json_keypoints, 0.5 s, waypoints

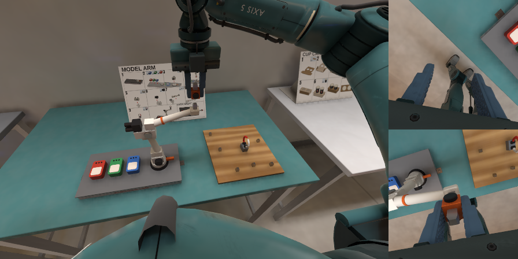R 475 -78 331, 0 -1 -100, -5 -100 1, 23. L 310 420 247, 0 0 -100, 52 -85 0, 55. Base. Head -10 45. Camera 109 -13 557, 70 -12 -71, -17 -99 0
{"right": {"points": [474.7, -76.6, 451.3, 476.0, -56.5, 331.0, 473.9, -99.9, 331.6]}, "left": {"points": [309.5, 420.3, 367.3, 329.2, 388.3, 247.4, 290.4, 452.0, 247.2]}, "base": [0.0, 0.0, 0.000], "head": [-0.169, 0.787]}

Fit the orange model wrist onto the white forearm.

{"right": {"points": [474.0, -75.5, 440.0, 472.6, -55.0, 320.0, 472.9, -96.4, 320.0]}, "left": {"points": [309.6, 420.0, 367.7, 329.2, 387.8, 247.9, 290.5, 451.6, 247.6]}, "base": [0.0, -0.1, 0.000]}
